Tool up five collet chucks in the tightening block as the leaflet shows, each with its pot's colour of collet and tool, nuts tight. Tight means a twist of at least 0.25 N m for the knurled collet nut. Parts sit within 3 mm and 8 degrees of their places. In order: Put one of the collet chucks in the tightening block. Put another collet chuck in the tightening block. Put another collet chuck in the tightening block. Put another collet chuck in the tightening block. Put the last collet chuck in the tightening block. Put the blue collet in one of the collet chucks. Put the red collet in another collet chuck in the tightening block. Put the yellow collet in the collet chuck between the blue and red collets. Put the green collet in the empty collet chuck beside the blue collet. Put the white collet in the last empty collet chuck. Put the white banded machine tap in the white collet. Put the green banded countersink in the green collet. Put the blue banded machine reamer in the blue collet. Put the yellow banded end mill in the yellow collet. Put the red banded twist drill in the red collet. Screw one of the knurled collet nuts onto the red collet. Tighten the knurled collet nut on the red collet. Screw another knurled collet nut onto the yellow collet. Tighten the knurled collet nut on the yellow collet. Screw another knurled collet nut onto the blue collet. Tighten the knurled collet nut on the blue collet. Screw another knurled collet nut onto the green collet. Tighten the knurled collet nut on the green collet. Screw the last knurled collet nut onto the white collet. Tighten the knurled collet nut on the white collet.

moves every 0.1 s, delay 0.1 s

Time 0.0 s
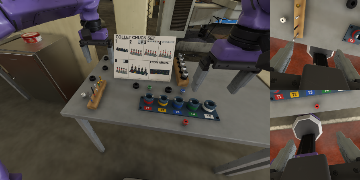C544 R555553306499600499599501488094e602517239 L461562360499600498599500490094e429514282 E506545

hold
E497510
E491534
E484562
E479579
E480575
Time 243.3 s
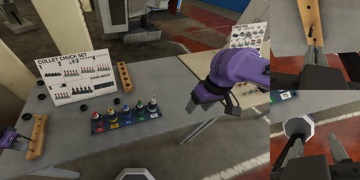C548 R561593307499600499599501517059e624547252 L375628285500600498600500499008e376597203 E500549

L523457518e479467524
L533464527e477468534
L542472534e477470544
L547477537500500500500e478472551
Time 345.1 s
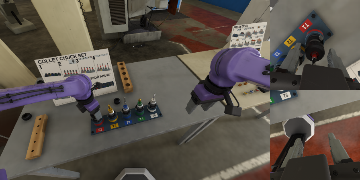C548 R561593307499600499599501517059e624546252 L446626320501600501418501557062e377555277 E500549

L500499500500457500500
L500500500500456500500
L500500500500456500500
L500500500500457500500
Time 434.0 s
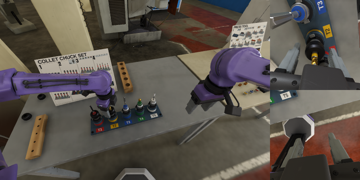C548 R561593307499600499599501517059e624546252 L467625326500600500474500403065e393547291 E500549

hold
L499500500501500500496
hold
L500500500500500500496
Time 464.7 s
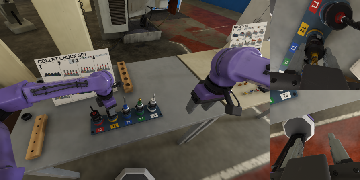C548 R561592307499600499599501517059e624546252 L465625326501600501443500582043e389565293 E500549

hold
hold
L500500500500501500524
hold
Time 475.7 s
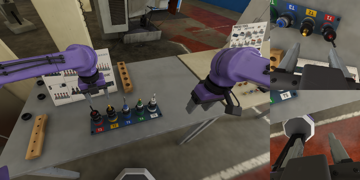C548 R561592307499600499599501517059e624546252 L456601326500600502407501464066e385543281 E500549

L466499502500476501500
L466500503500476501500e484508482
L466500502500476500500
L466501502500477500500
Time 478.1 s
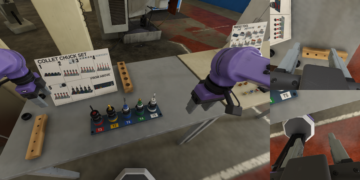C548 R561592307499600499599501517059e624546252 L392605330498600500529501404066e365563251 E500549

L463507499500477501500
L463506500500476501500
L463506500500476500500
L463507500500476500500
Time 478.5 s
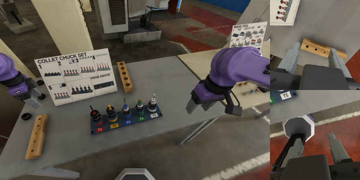C548 R561592307499600499599501517059e624546252 L379607331498600500554501416066e364567249 E500549

L463507499500477500500
L463507499500477500500
L463506499500477500500
L463506500500476501500
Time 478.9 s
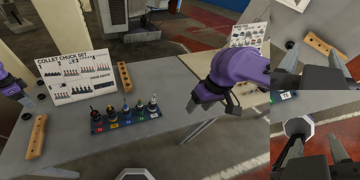C548 R561592307499600499599501517059e624546252 L368609331499600499574501432066e363569248 E500549

L463507500500476501500
L463509500500476501500
L461513500500477500500
L459519500500477500500
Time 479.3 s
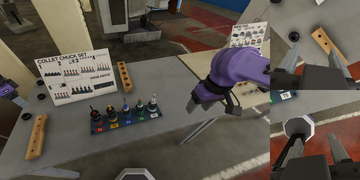C548 R561592307499600499599501517059e624546252 L356612331499600499588501453066e363569248 E500549

L457527501500477500500
L456534502500477501500
L458541502500479501500
L464544503501483501500e503498515
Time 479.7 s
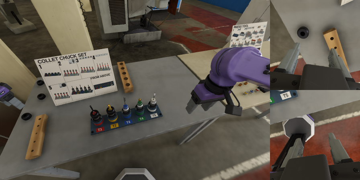C548 R561592307499600500599501517059e624546252 L343619332500600498597500477066e364567250 E500549

L474545501501488501500
L485543500
L493539500
L497533500
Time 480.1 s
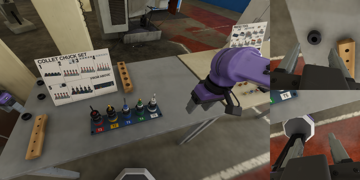C548 R561592307499600499599501517059e624546252 L334632332499600498600500492066e365566255 E500549

L499525500
L500518500
hold
hold
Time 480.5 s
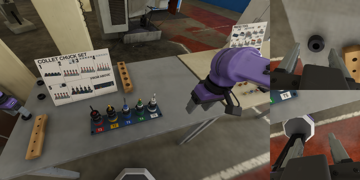C548 R561592307499600499599501517059e624546252 L333642332499600498600501493066e366567257 E500549

L500502499
hold
hold
hold
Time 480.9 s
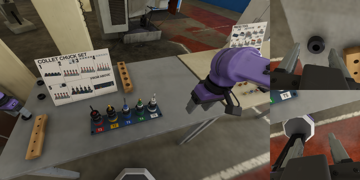C548 R561592307499600499599501517059e624546252 L333643332499600498600501493066e365568257 E500549

L501503501500499500497
L501507501500499500494
L502510501
L502512501
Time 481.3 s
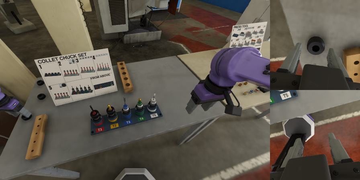C548 R561592307499600499599501517059e624546252 L333644332499600499600501494060e366568257 E500549

L502511501
L502509501
hold
L501503501500500500503
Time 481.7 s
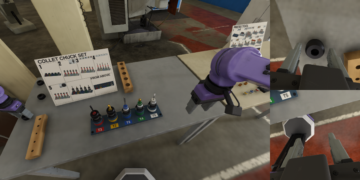C548 R561592307499600499599501517059e624546252 L333647333499600498600501494060e366568258 E500549

hold
L500500500500500500495
hold
L500499500500500500460
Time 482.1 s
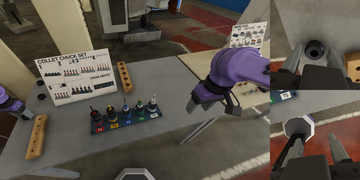C548 R561592307499600499599501517059e624546252 L334648333499600498600501494059e366568259 E500549

L500500500500501500460
L500500500500501500490
L500500500500500500490
L500500500500500500490
hold
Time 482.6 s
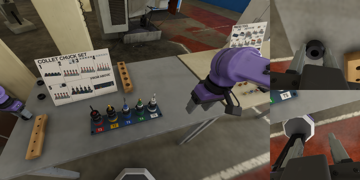C548 R561592307499600499599501517059e624546252 L334648333499600498600501493040e366568259 E500549

hold
L500496500
L500492501
L500484501
L501477501
L502468500
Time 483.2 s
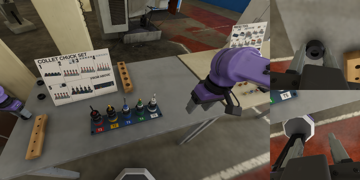C548 R561592307499600499599501517059e624546252 L334646333499600498600501493040e366567258 E500549

L506461500
L515457500
L527457500
L541461500
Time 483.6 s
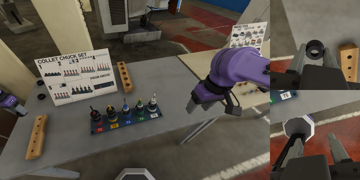C548 R561592307499600499599501517059e624546252 L334637333499600499600501493040e365567255 E500549

L551467500
L557471500
L560474500
L560474501
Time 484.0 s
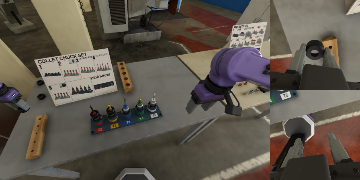C548 R561592307499600499599501517059e624546252 L348625333499600499600501493040e364569249 E500549

L559474501
L559474501
L560473500
L560474500
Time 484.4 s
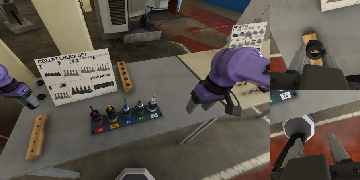C548 R561592307499600499599501517059e624546252 L366617333499600499600501493040e364569248 E500549

L560475500e503483510
L561475501
L562475501
L563475500
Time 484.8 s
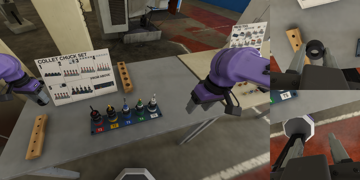C548 R561593307499600499599501517059e624546252 L384609333498600499600501493040e365564251 E500549

L564476499
L564478500
L565481500
L564484501
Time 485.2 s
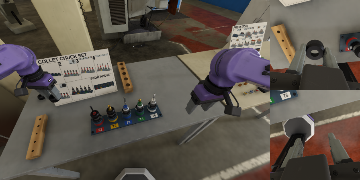C548 R561593307499600499599501517059e624547252 L404602333498600499600502493040e368555257 E500549

L564486500e522469524
L564489500
L565491500
L565493500
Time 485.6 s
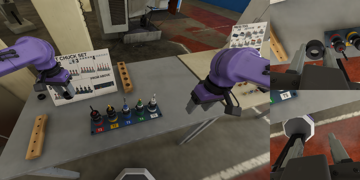C548 R561592307500600499599501517059e624546252 L423597333498600499600502493040e374544264 E500549

L566495500e532474528
L565497500e533477529
L565498501e536480529
L565499501e539480528
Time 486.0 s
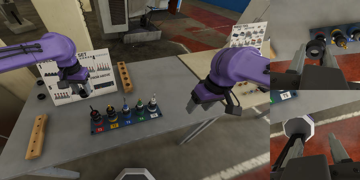C548 R561592307500600499599501517059e624546252 L442594333498600499600502493040e384535272 E500549

L565500501e542482527
L563500500e542485525
L560500500e541487523
L555500500e539490520
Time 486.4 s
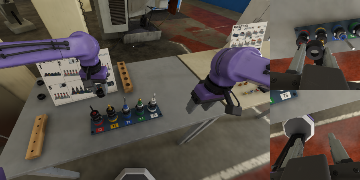C548 R561592307500600499599501517059e624546252 L462594333498600499600502493040e397529280 E500549

L550500500e536492518
L543500500
L537501499
L529504500
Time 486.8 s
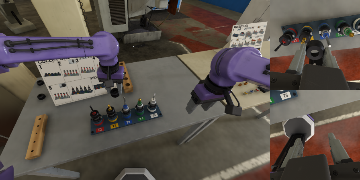C548 R561592307499600499599501517059e624546252 L476594332498600498600502493040e409526286 E500549

L521507500500500499500
L513509500
L506508500
L502506500
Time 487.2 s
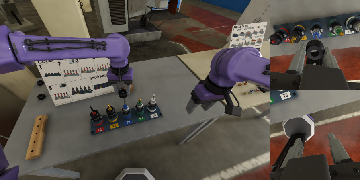C548 R561592307499600499599501517059e624546252 L485596332499600498600501493040e415525288 E500549

hold
hold
hold
hold
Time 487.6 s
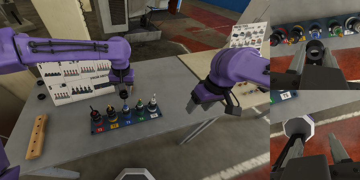C548 R561592307499600499599501517059e624546252 L486598332499600498600500493040e415526289 E500549

L500501499
L500503499
L500505498
L499506498
L499507498
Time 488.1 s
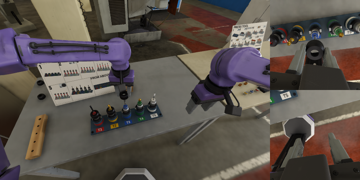C548 R561592307499600499599501517059e624546252 L486599332499600498600500493040e415526289 E500549

L499507498
L500507499
L500507500
L500507500
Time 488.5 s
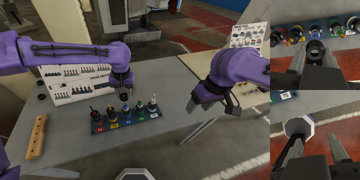C548 R561592307499600499599501517059e624546252 L486601332499600498600500493040e415526289 E500549

L500507500e499505503
L500507500e498505503
L500507500
L500507500
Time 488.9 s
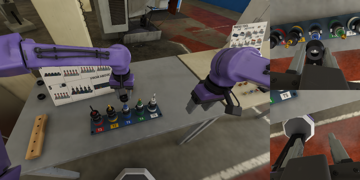C548 R561592307499600499599501517059e624546252 L486603332499600498600501493040e415527290 E500549

L500508499
L500508499
L500508500
L500507501
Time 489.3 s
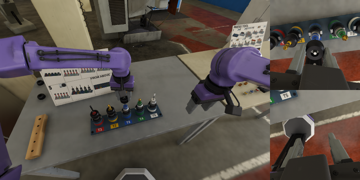C548 R561592307499600499599501517059e624546252 L486606332499600498600500493040e415528291 E500549

L500507501
L500507500
L500507499
L500507499
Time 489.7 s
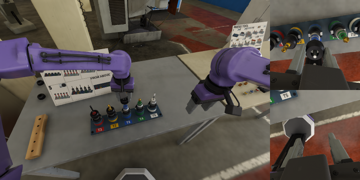C548 R561592307499600499599501517059e624546252 L486608332499600498600500493040e415529292 E500549

L500507499
L500507500
L500508500
L500508500
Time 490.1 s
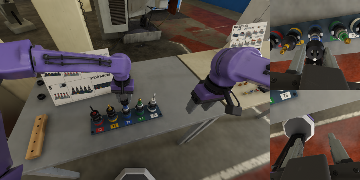C548 R561592307499600499599501517059e624546252 L486611332499600498600500493040e416530292 E500549

L500508500
L500507500
L499507500e498505503
L499507499
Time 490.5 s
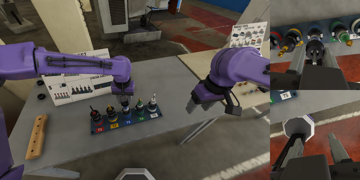C548 R561592307499600499599501517059e624546252 L486613332499600498600500493040e416531293 E500549

L499508499
L500508499
L500508500
L500507500
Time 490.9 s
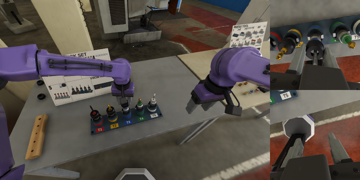C548 R561592307499600499599501517059e624546252 L486616332499600498600500493040e416532294 E500549

L500507500
L500507500
L500507500
L500508500
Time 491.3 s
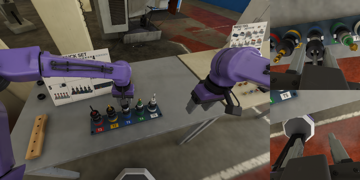C548 R561592307499600499599501517059e624546252 L486618332499600498600501493040e416533295 E500549

L500508499
L500507499
hold
hold
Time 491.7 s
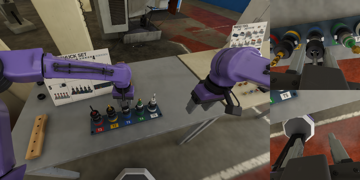C548 R561592307499600499599501517059e624546252 L486621332499600498600500493040e417533295 E500549

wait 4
L501500500
hold
L501501500
L500501500
